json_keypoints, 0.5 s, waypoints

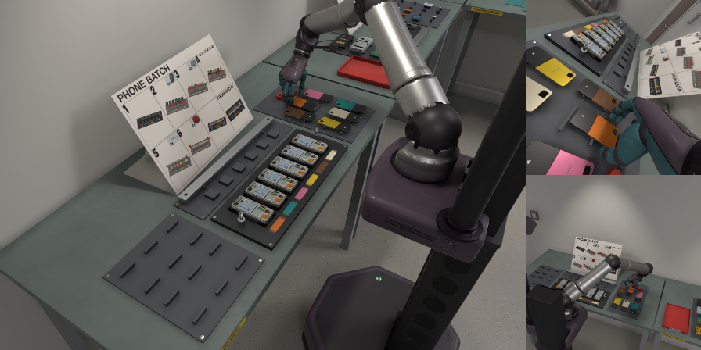R 544 -280 20, 1 -7 -100, 6 100 -7, 52, tips 15 13 125, 23 80 126, 6 80 125, -10 40 66, -21 39 60. Camera 5 819 737, 39 -64 -67, -85 -52 0
{"arm": {"points": [543.2, -270.9, 139.5, 541.6, -315.3, 22.4, 546.0, -243.9, 17.2], "thumb": [15.3, 13.5, 124.6], "index": [23.4, 80.0, 125.5], "middle": [6.1, 80.3, 124.9], "ring": [-9.8, 40.2, 66.1], "little": [-21.3, 39.2, 59.8]}}

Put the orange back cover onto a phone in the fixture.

{"arm": {"points": [543.1, -269.1, 129.0, 541.5, -313.6, 12.0, 545.9, -241.9, 6.8], "thumb": [15.4, 13.2, 124.6], "index": [23.4, 79.6, 125.5], "middle": [6.1, 79.8, 125.4], "ring": [-10.7, 40.2, 66.1], "little": [-21.0, 39.3, 59.7]}}
